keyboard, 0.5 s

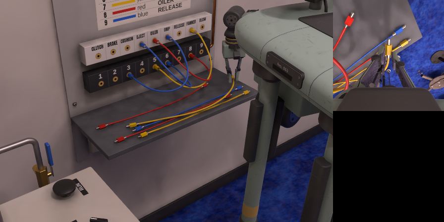R 260 750 1460, 6 100 1, 100 -6 0, 14. Base. Camera 1637, 0 53 85, 100 1 0

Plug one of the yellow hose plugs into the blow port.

> a1 r33 w13 q20 j2 x14
